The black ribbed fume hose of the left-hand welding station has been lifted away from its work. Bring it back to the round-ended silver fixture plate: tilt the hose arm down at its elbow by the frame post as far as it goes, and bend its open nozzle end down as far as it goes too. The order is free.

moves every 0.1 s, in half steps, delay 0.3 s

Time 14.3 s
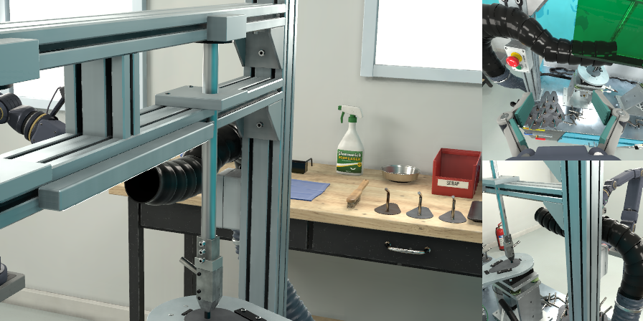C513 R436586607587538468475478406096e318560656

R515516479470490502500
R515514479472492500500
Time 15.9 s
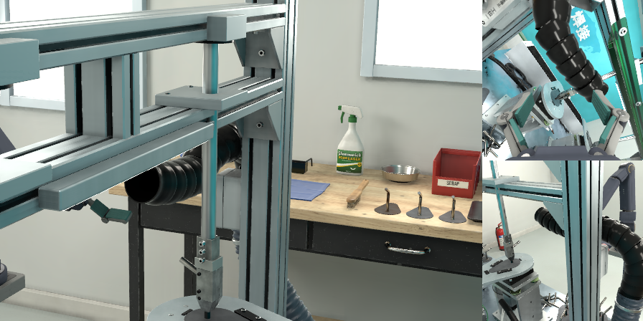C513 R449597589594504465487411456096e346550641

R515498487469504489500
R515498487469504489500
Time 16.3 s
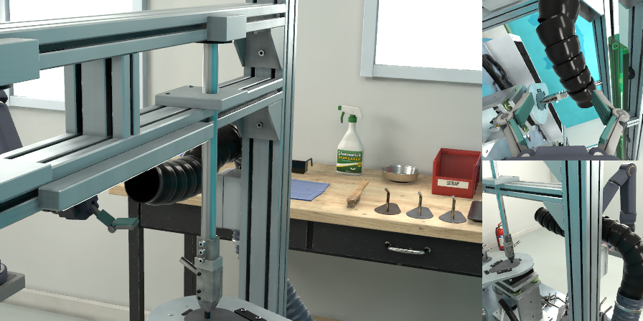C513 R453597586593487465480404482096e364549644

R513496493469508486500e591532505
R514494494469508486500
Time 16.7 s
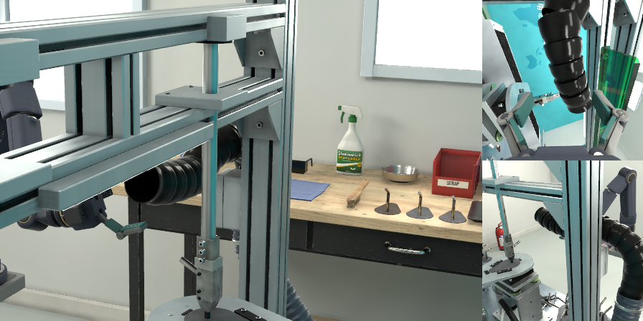C513 R456596584589470466471405506096e385553645

R508494497484506490500
R503498500494502497500
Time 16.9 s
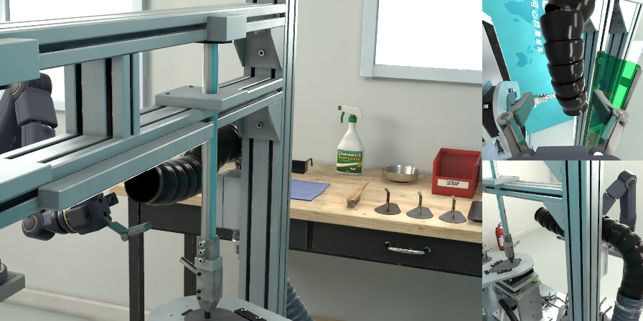C513 R457595583587462468466408519096e394556645

hold
hold
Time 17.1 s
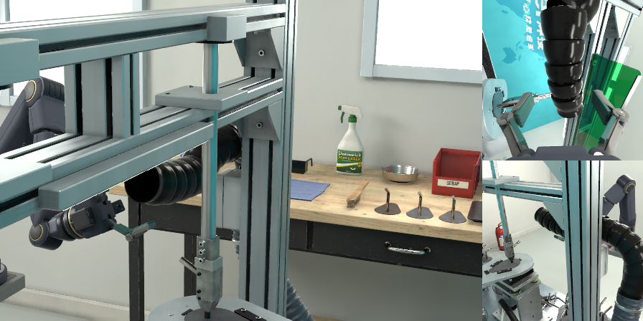C513 R459594582583454469462412529096e401560645

R513492493
R527484487
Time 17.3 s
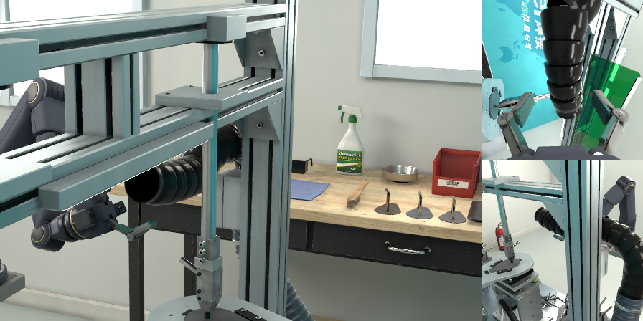C513 R459594582583453469462413530096e403561645

R532480487
R534480486
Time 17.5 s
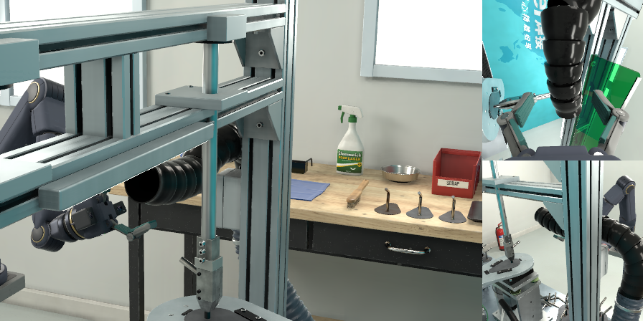C513 R459594582583453469462413530096e403561645

R534478486
R534476488
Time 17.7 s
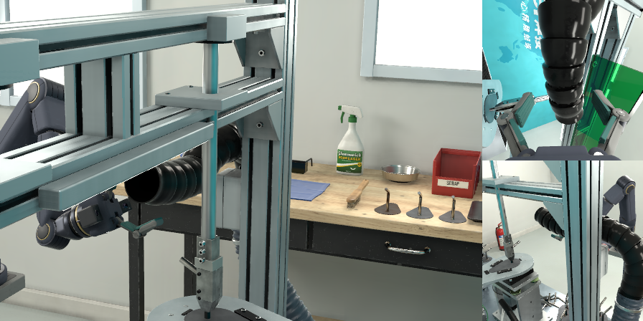C513 R463592581583453469462413530096e403561645

R532478490
R527480490
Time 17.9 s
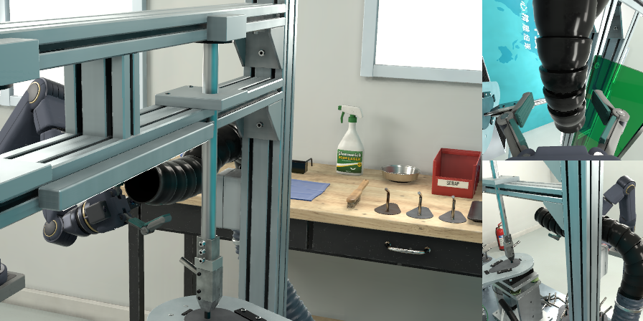C513 R467589579583453469461413530096e403561645

R521484493
R516488496
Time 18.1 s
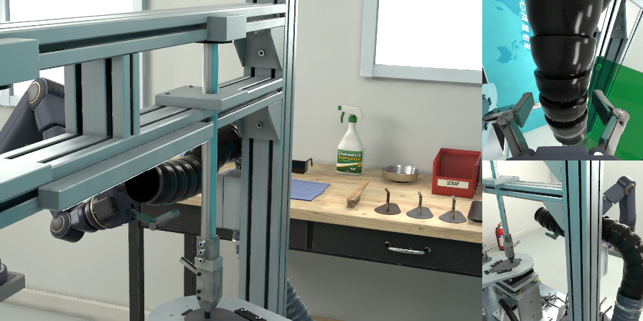C513 R470587578583453469461413530096e403561645

R510496499
hold
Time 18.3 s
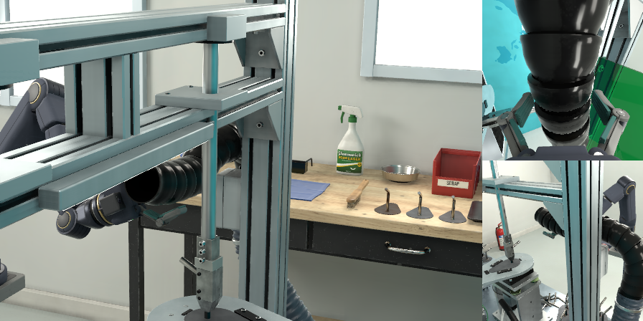C513 R473585577583453469462413530096e403561645

R500500500
hold
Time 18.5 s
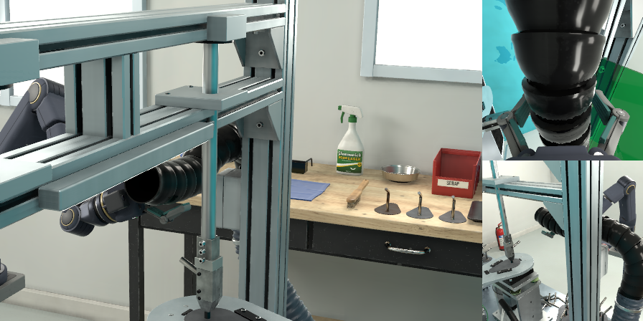C513 R474584576583453469462413530096e403561645

hold
R501504499
R504508496
R504510496
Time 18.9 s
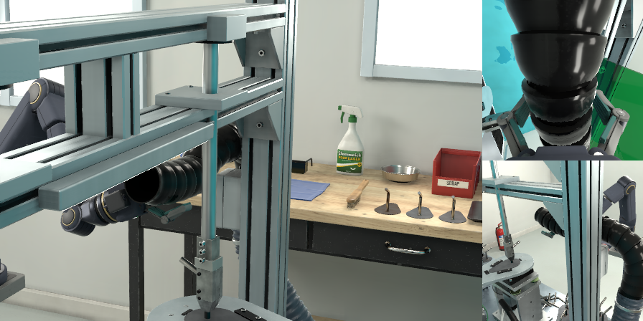C513 R475583576583453469462413530096e403561645

R501510499503500500500
R500512500509500503500
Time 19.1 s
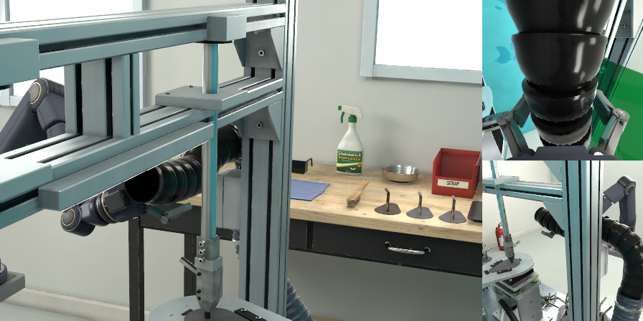C513 R475584576583453469462412530096e403562645

R500512500513500504500
R500508500
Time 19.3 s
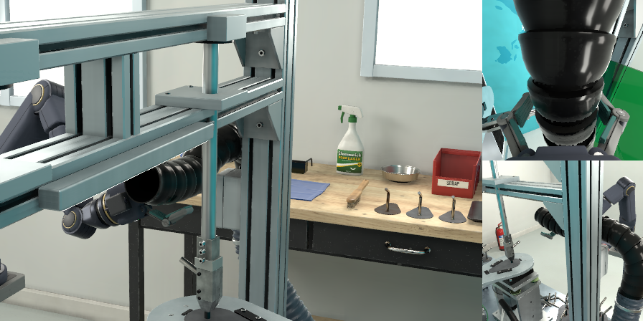C513 R475585576583453469462412530096e405563645

hold
hold
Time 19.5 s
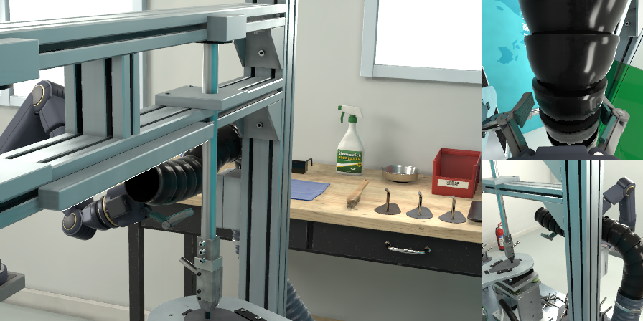C513 R475586576583455468462411527096e404562645

R500510500506500503500
R500514500511500503500
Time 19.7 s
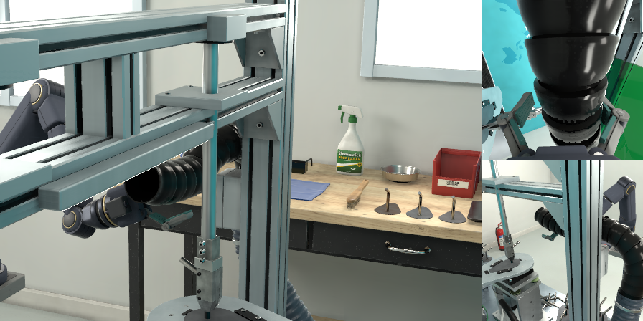C513 R475587576584457466463410524096e403562645

R500512500509500503500
hold
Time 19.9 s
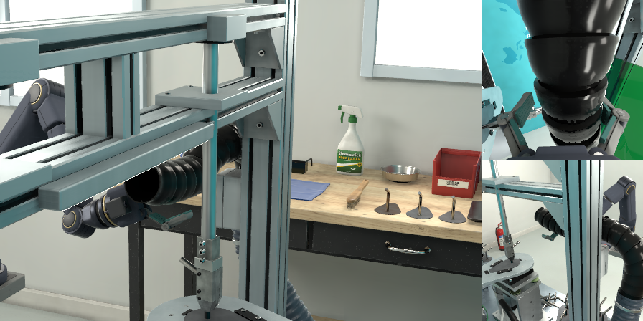C513 R475587576584457466463410523096e403562645

hold
hold
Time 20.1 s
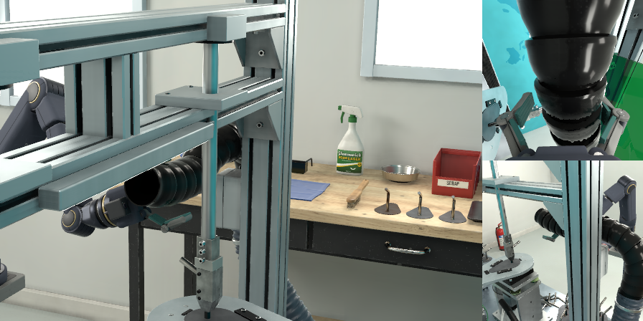C513 R475588576584460464464409520096e402561645

R501508499507498501500
R500516500513498504500
R500520500517498506500
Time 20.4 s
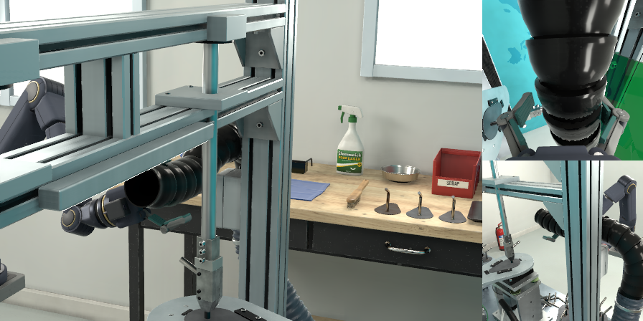C513 R475588576584460464465408519096e402561645

R500524500520498508500
R501524501520496508500
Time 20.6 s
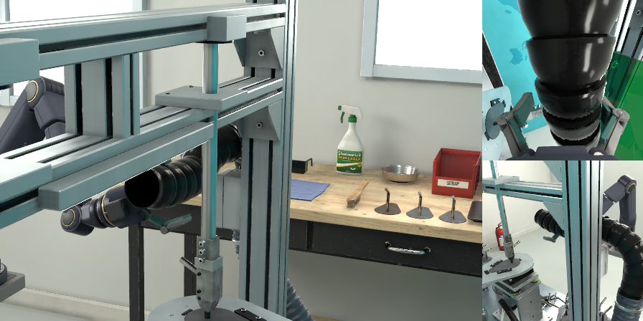C513 R475589576585462463465408516096e402560645

R503524503521496507500
R501526504523496508500
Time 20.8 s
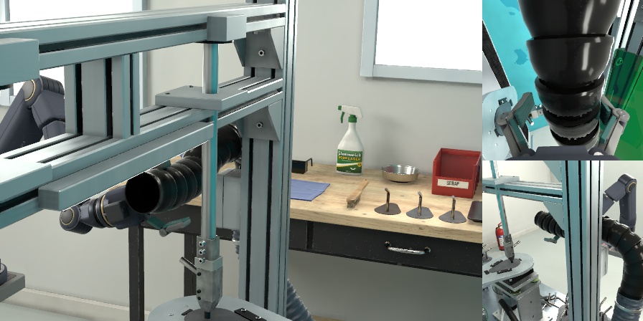C513 R475591576586466461467406510096e400560646

R500524506521496510500
R500524506520494508500
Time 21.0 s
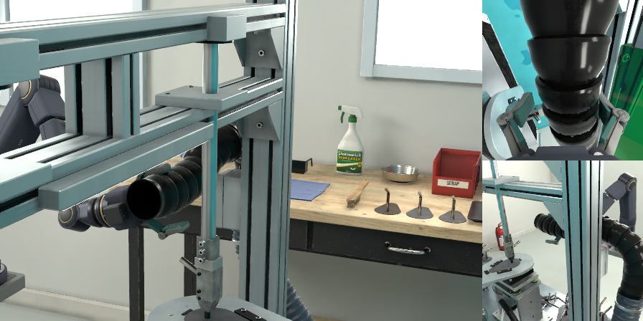C513 R475593576587471460469405503096e398558646

R503522506520494506500
R503522506520496506500
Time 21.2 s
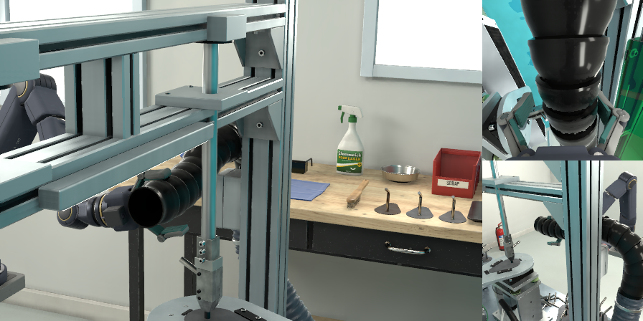C513 R474596577588477459472404495096e396557646

R503520506516496504500
R503516506513496501500
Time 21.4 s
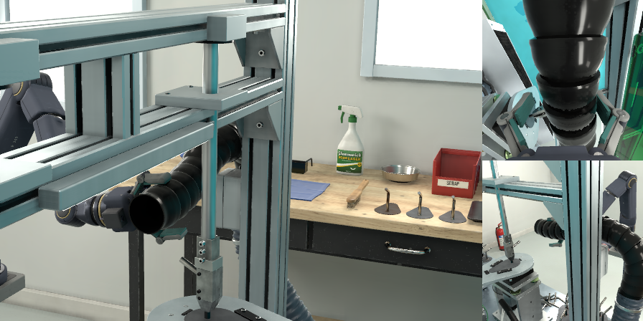C513 R474598577589481459474404488096e394556646

R504514504511498500500
hold
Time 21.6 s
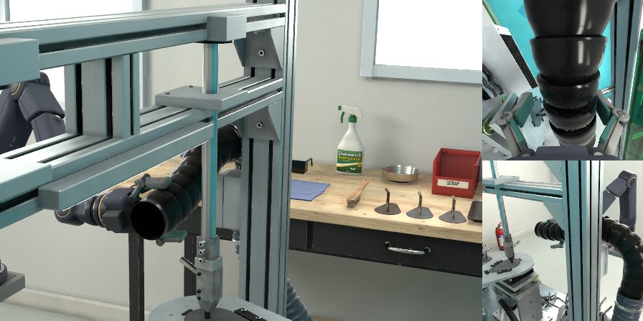C513 R474599578590485459476405481096e393556645

hold
hold
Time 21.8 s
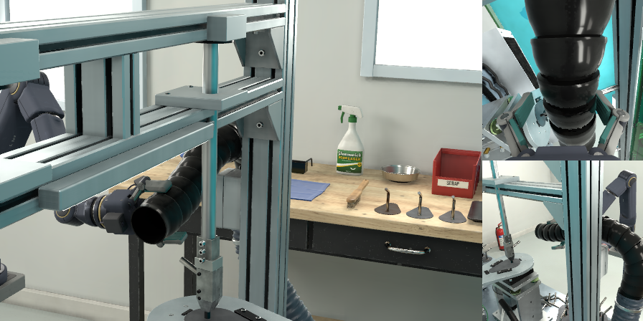C513 R474601578590487459476406477096e393556645

R503510503506500500500
R503512506508500497500
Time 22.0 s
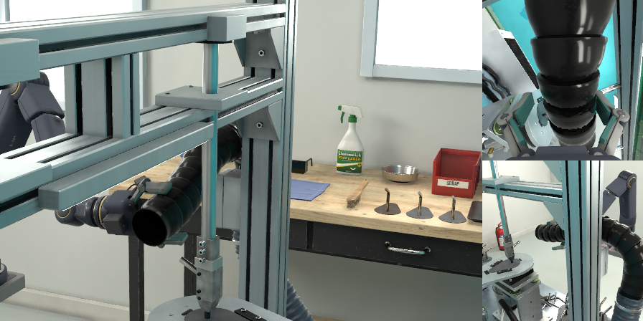C513 R475601578590487459475406475096e393556645

R503510506507498499500
hold
hold
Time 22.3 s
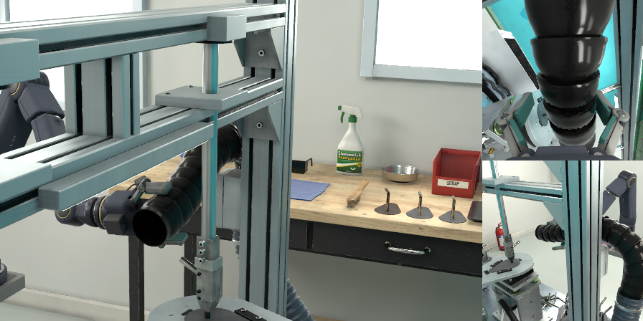C513 R475601578590487459475407474096e393556645

R504508504504500499500
R503510506508500497500
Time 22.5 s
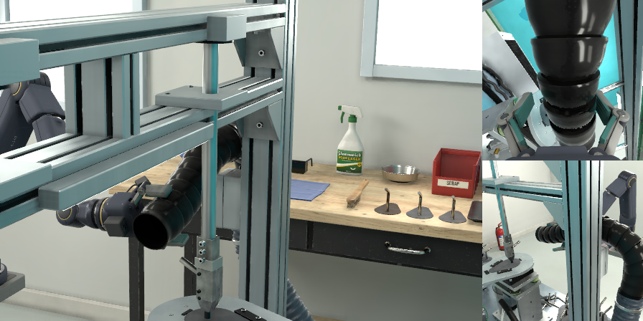C513 R475602579590488458474408472096e393556645

R503508506507500499500
hold
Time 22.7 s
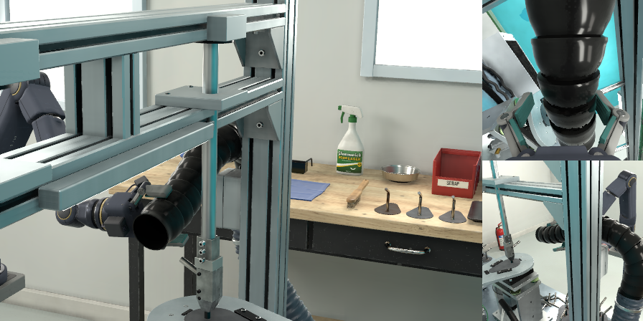C513 R475602579590488459474408471096e393556645

R503504503
hold
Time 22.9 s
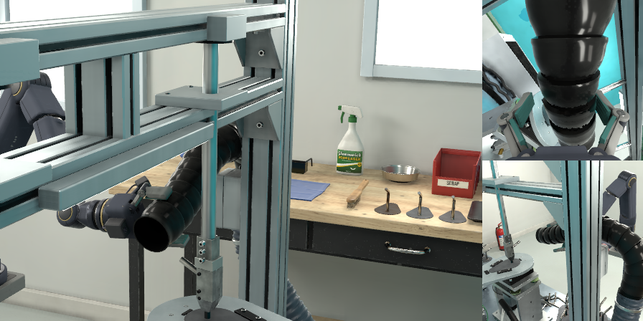C513 R475603579590488458473409469096e394556645

hold
R503508506504498499500
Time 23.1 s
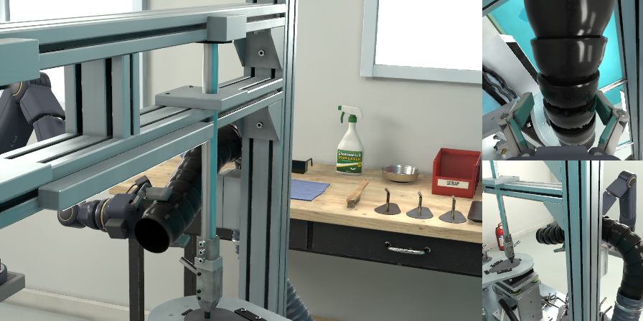C513 R475603579590488458473409468096e394556645

R504512507508498497500
hold
R501506504503500500500
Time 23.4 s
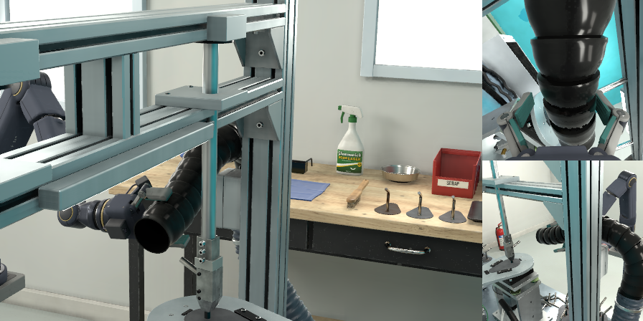C513 R475603579590488458473410467096e394556645

hold
hold
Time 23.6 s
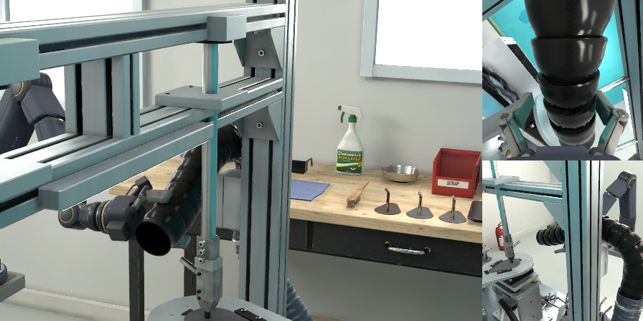C513 R475604580590488458472411464096e394556645

R503506506504500499500
R503510508508500497500
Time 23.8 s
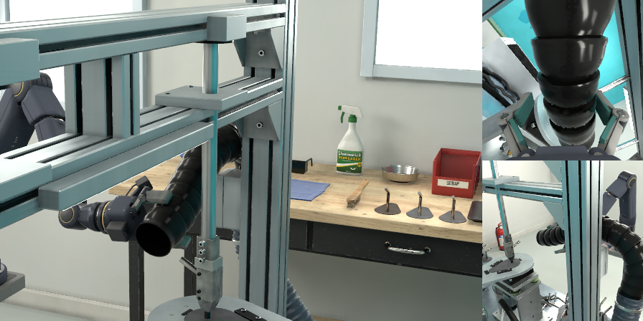C513 R475605580590489457471411464096e394556645

R503510508
hold
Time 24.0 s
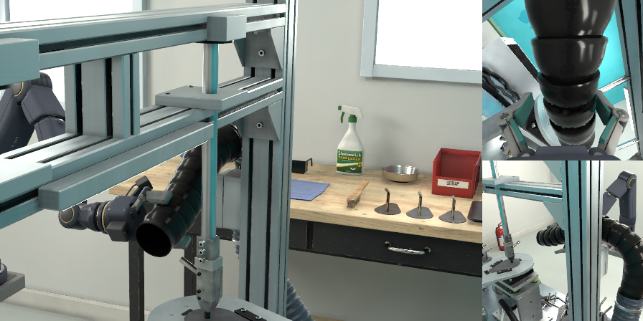C513 R475605580590489457471412463096e394556645

R501504504500498500500
hold
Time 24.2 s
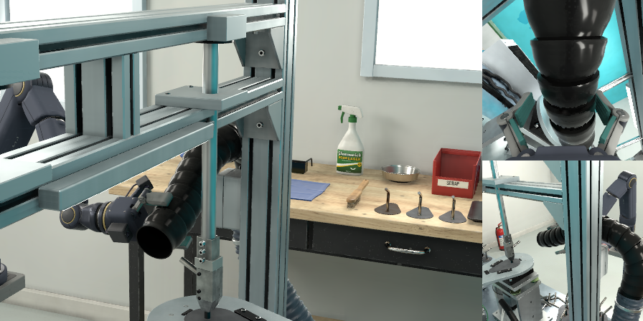C513 R476605580589489457470413460096e394556645

hold
R503508506504500499500
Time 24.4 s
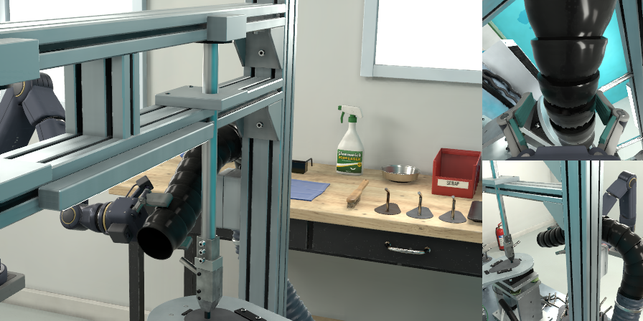C513 R476606581590489457470413460096e395557645

R503512508508500497500
R503512508
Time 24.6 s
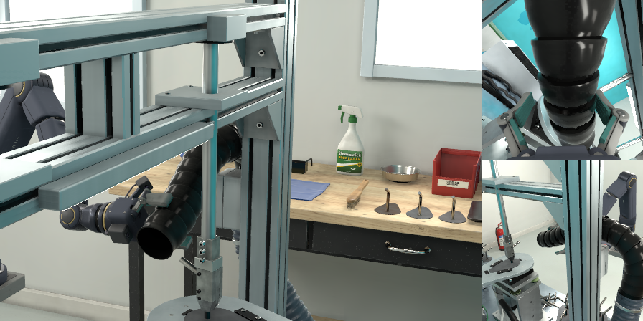C513 R476606581590489457470413460096e395557645

hold
hold
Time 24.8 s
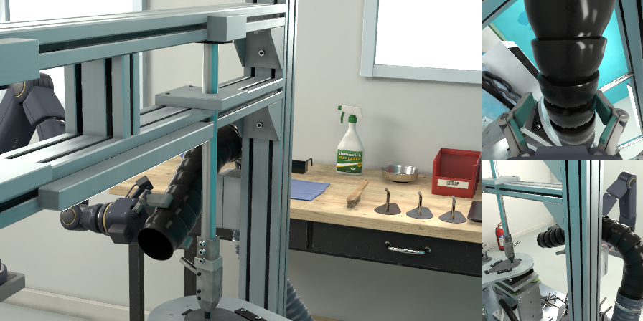C513 R476606581590489457469414459096e395557645

hold
R503506506504500499500
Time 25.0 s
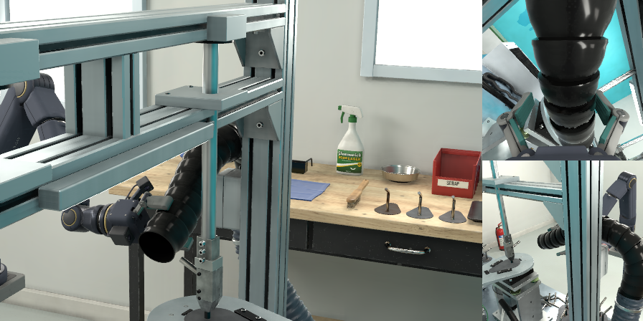C513 R476607581589489457469415457096e395557645

R503510508508500497500
R501510507507500499500
hold
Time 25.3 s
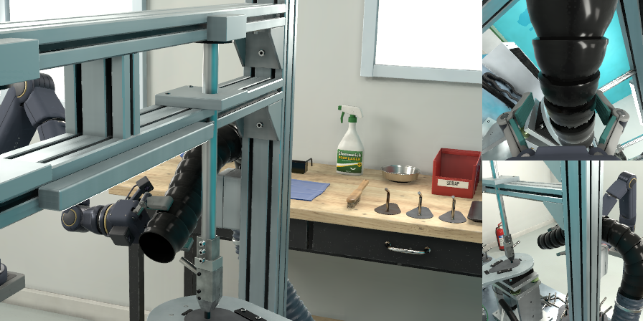C513 R476607581589489457469416457096e395557645

hold
R500508506504500499500
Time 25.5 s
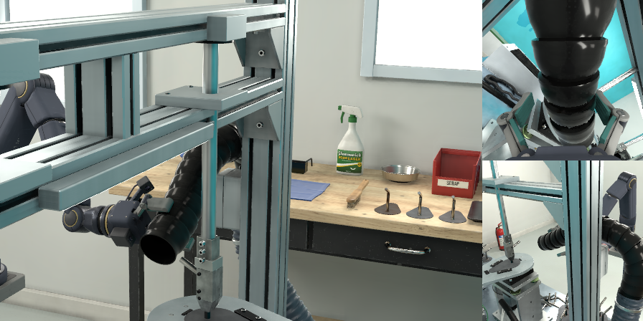C513 R476608582589489456467418454096e396557645

R501510507508500497500
R501508507
hold
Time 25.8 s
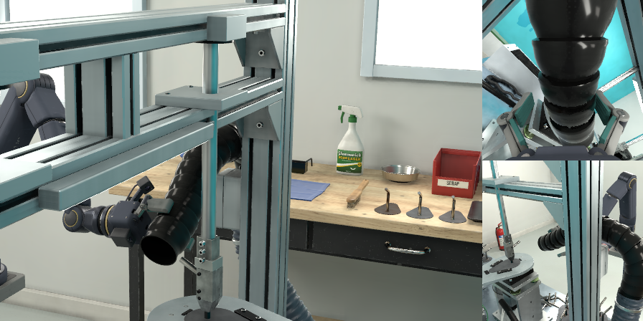C513 R476608582589490456468418453096e395557645

R500504503
hold
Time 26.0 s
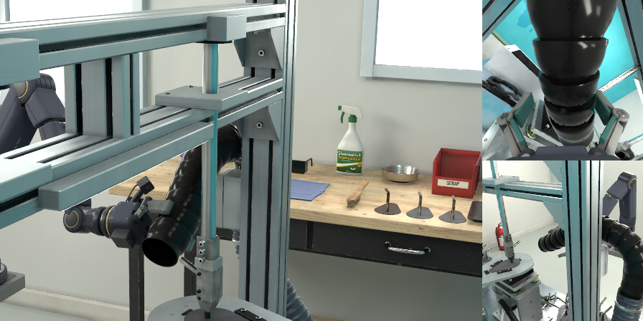C513 R477609583589490456467419451096e396557645

R500506503501500499500
R501508507506500497500
R503512508510500499500
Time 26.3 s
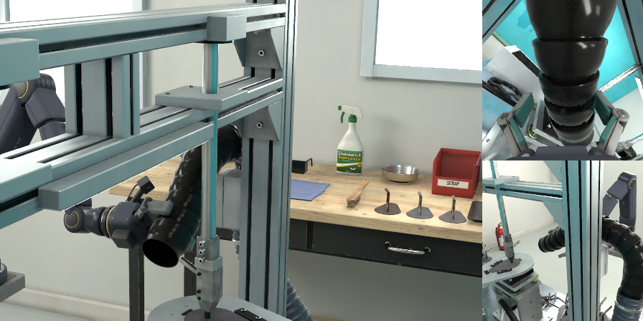C513 R477609583589490456467420450096e396557646

hold
hold
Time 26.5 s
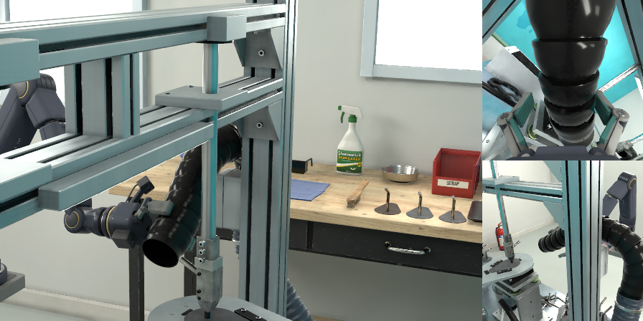C513 R477609583589489456466421450096e396557645

R500506497497498503500
R500496489489498506500
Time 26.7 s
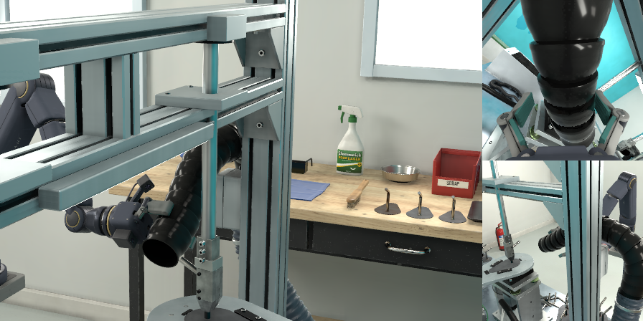C513 R477608583589490455465422448096e396557646

R501490482484500507500
R501490479484502504500
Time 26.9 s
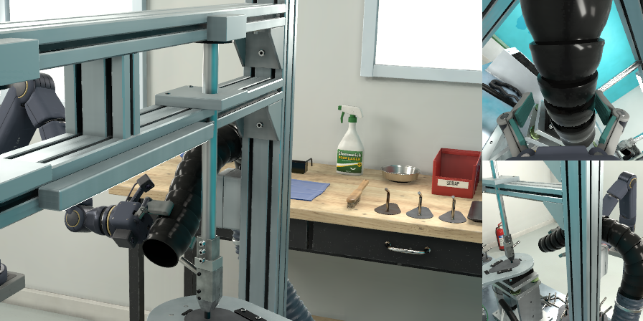C513 R477608583589490455465422448096e395557646

R498504473489500503500
R494516466493500501500
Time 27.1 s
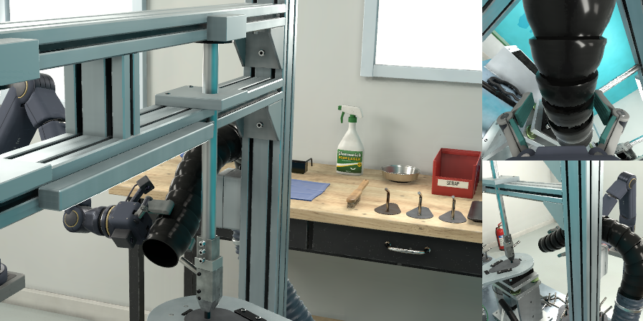C513 R477608582590490457467419451096e396557645

R490522459e532520484
R488520458500500500500e531520480
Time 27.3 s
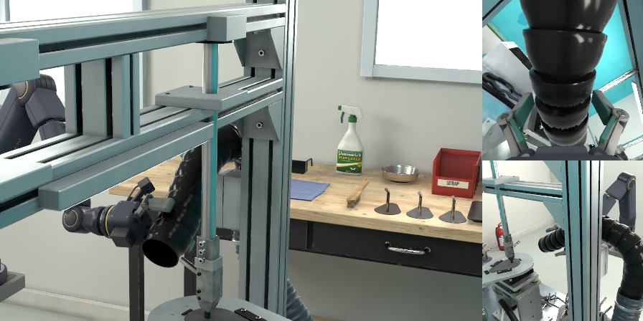C513 R477607579590489457469415457096e396557645

R487520456503500500500e527520476
R487522459
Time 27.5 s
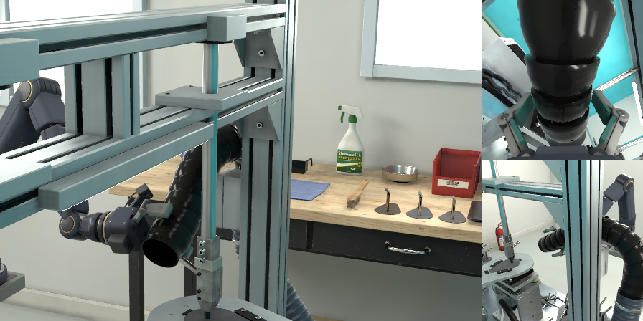C513 R476609575590489457470414459096e399559643

R494520477501500499500
R501514496
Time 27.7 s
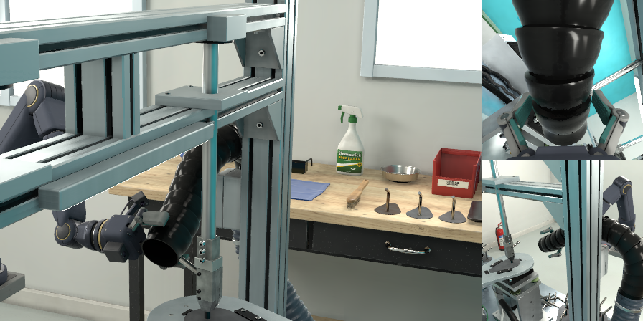C513 R475611571590489457470414459096e403562641

R503508503
hold
